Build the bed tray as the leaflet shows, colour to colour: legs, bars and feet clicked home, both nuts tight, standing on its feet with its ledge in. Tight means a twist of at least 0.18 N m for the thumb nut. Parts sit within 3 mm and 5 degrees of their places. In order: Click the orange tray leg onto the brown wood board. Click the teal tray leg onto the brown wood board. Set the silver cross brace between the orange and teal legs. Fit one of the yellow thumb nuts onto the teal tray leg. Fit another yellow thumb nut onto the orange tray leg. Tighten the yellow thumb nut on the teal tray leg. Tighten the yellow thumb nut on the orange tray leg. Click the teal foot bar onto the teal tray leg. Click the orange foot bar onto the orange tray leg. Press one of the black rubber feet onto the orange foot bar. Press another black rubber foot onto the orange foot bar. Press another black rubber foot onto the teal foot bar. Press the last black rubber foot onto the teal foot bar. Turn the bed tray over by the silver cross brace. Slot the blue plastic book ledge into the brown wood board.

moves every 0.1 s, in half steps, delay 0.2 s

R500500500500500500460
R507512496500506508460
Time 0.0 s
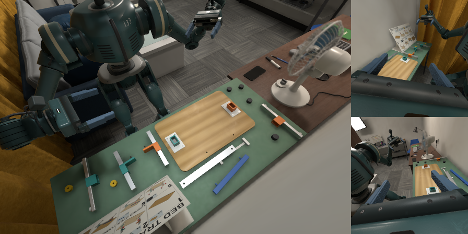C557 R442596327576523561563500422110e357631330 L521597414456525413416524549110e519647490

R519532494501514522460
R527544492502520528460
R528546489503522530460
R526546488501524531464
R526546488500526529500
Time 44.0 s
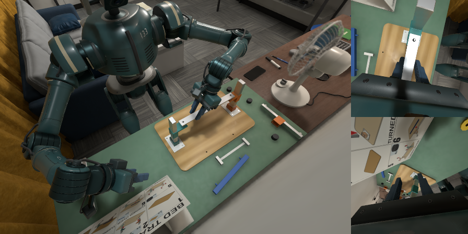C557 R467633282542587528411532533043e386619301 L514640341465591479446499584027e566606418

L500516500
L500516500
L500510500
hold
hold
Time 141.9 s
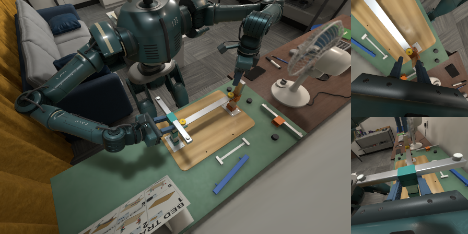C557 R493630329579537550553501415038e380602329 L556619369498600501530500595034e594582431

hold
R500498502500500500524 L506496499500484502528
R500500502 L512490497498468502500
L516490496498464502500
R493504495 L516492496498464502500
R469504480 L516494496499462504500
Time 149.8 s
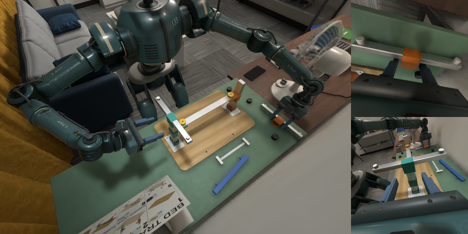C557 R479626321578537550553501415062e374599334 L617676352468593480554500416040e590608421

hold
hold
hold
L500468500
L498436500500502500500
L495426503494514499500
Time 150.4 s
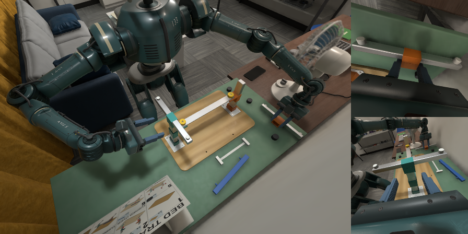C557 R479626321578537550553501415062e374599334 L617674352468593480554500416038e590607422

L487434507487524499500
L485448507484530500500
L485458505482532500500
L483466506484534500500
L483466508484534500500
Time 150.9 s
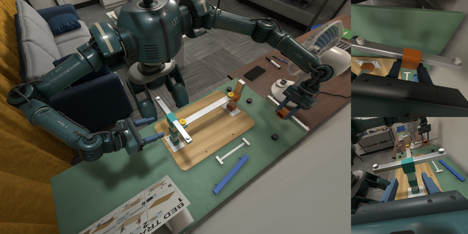C557 R479626321578537550553501415062e374599334 L613656353464590476532487406038e594600430

L483468508482532500500e507490521
L481468506479532499500e508490525
L481468508481530498500e507490523
L481468508481530498500
L481470508479530499500
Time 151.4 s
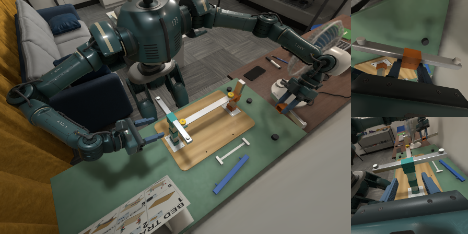C557 R479626321578537550553501415062e374599334 L609648355458586472505472404038e596598436

L479470509479530499500
L477470509479530497500
L477468509477530497500
L477470509477530497500
L478472511479530497500
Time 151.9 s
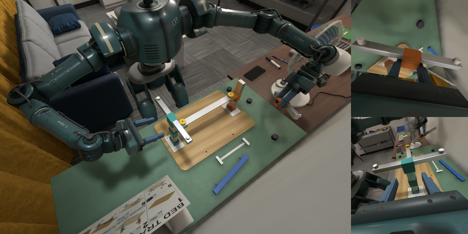C557 R479626321578537550553501415062e374599334 L603640357451581468477453415038e598597442

L476472510477530497500
L476470510476528495500
L474472512476528495500
L474472512476526495500
L474472512474526496500
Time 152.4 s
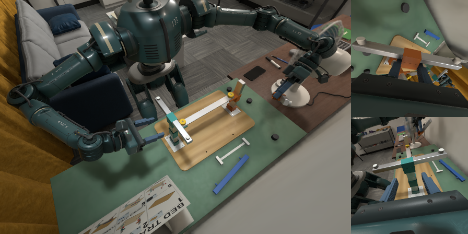C557 R479626321578537550553501415062e374599334 L597632360445576465454438436038e598597448

L474472512474526496500
L474474512474526496500
L474476512474526494500
L474478512474526494500
L474478512474526494500
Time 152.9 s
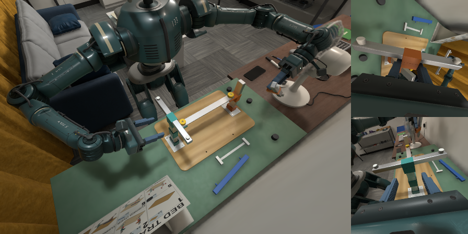C557 R479626321578537550553501415062e374599334 L590625363440570461438429466038e599598455

L474478510472524494500
L474480510472524494500
L476482512472524494500
L476482512472524494500
L476484512472522494500
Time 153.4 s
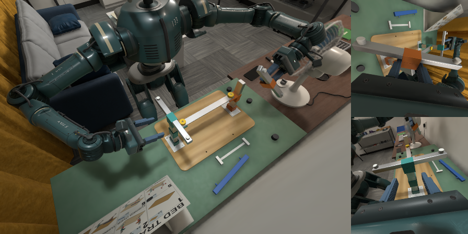C557 R479626321578537550553501415062e374599334 L583619366435563458430429501038e598599460

L476486512472522492500
L478488511472520492500
L479488509470520493500
L479492509470520493500
L479492509470520493500
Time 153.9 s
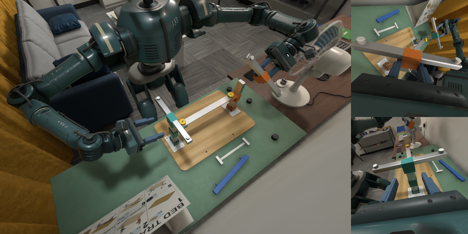C557 R479626321578537550553501415062e374599334 L576616369431556455428439534038e598601465

L481494508470520493500
L481496508470520493500
L483496508470518493500e497500515
L483498508469518491500e497498515
L483500508467516491500
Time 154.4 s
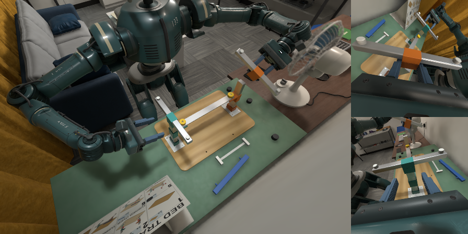C557 R479626321578537550553501415062e374599334 L571614371426549453433459562038e597602469

L483504508467516491500
L485506507467516491500
L485508505467516491500
L487518505472514492500
L489526507473512492500
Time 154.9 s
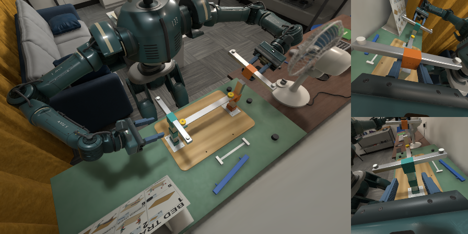C557 R479626321578537550553501415062e374599334 L567615373423541451442487580038e596603473

L493524504483506496500
L498518500
L500510500
L500504500
hold
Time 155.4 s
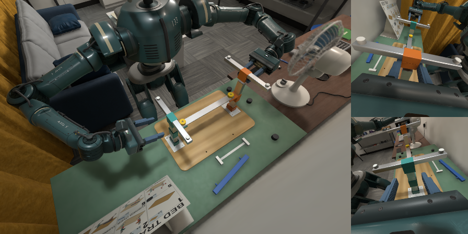C557 R479626321578537550553501415062e374599334 L565621374422537450446500584038e595605475

hold
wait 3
L502510502502502498500
L502520502
L502520502
L500514500500500498500
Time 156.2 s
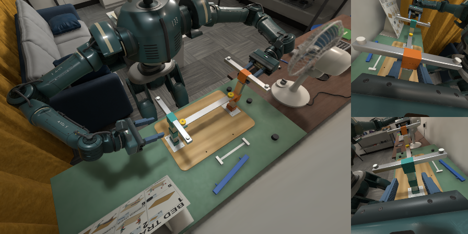C557 R479626321578537550553501415062e374599334 L565623374422538451447500585038e595605475

L500512500
L500512500
L502508500
hold
hold
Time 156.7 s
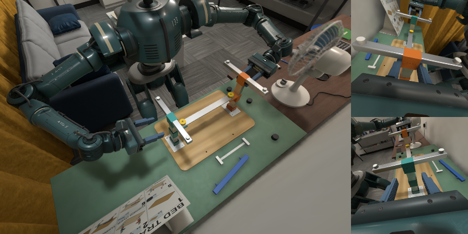C557 R479626321578537550553501415062e374599334 L565626374422539451447500585038e595606475

L500512500
L500522500
L500524500
L500522500
L500516500
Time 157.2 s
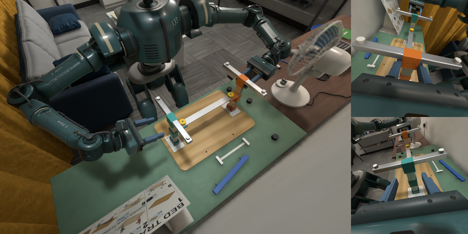C557 R479626321578537550553501415062e374599334 L565630374422539451447501585038e595607475

L502516500
hold
hold
L502506500
L500498500
L500496500
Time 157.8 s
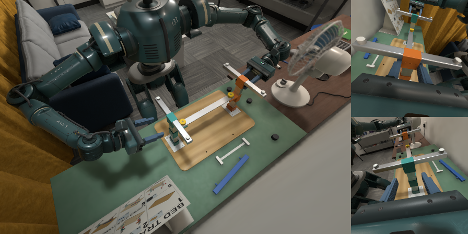C557 R479626321579537550553501415062e374599334 L565630374422538451447500585038e595607475

hold
hold
hold
L500498500500500500524
L500500500
hold
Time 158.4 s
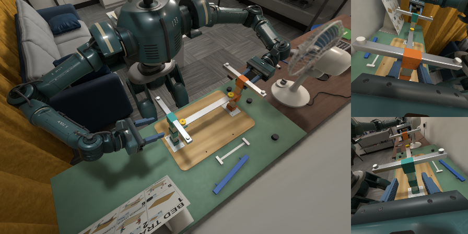C557 R479626321578537550553501415062e374599334 L565630374422538450447500584044e595607475

L505504503
L523504513
L540500524
L531480520
L512458509
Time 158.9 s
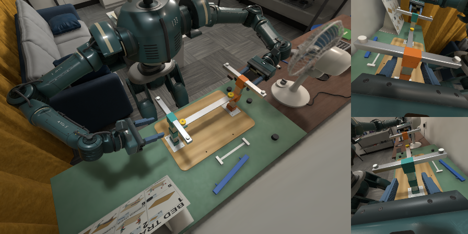C557 R479626321578537550553501415062e374599334 L569630376422539451447500585062e595606477

L503448503
L505448503502498498489
L521456503511490495500
L537468502521480493500
L540480495524474490500
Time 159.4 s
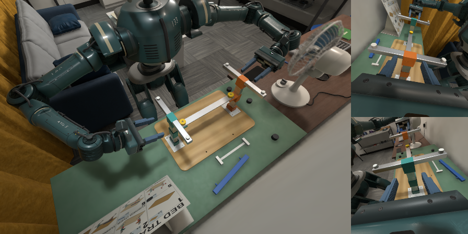C557 R479626321578537550553501415062e374599334 L573619379423540450445500584053e595603478

L535490490526472490500
L531498485524472490500
L530504481523472491500
L528508479521470491500
L528510477521470491500
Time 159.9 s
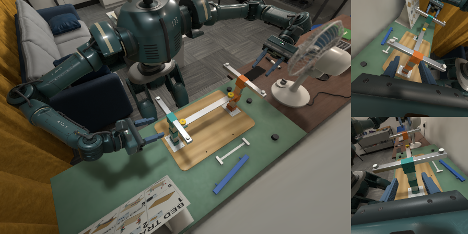C557 R479626321578537550553501415062e374599334 L583615376441558445426487566051e595600476

L529514475521470491500e506488482
L529518473518468490500e505492478
L528520471516466490500e505496478
L528526469516466490500
L529530467514466491500
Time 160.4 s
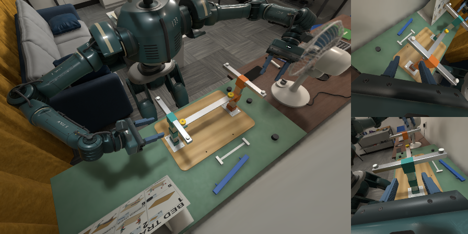C557 R479626321578537550553501415062e374599334 L590619370463573443409484539051e597598471

L530534462512466491500
L530540460512466491500
L531548458510464491500
L533558454508464490500
L533570447508464490500
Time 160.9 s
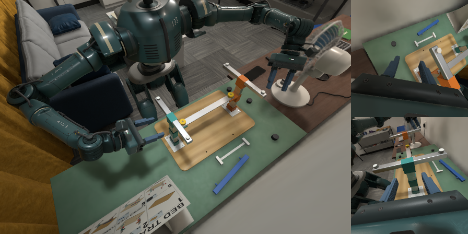C557 R479626321578537550553501415062e374599334 L599629360487583446401489506051e598600461

L530580444506468490500
L528586442505472493500
L526590445503478493500
L523588448503482493500
L514564464501490496500
